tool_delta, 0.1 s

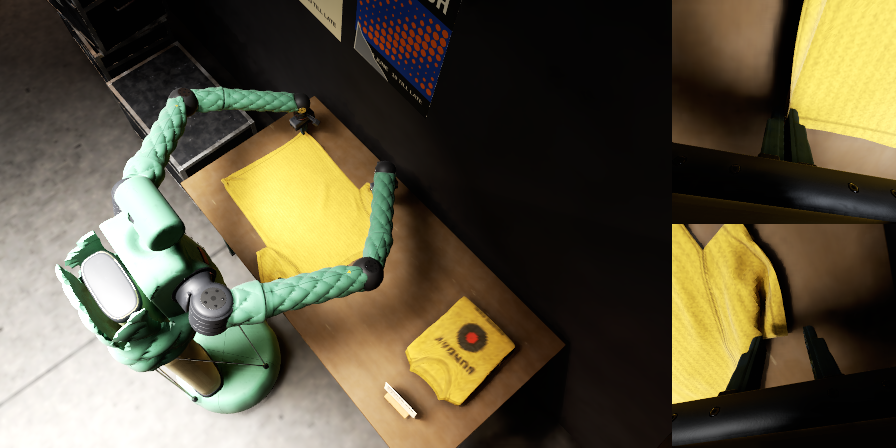R 143 2127 1176, 0 100 0, 92 0 40, 42. L -211 2153 1548, 0 100 0, -76 0 -65, 3. Base. Camera 2184, -3 90 44, 100 3 0

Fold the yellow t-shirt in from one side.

R502502518500500507500 L500500500500500500498 B500500500
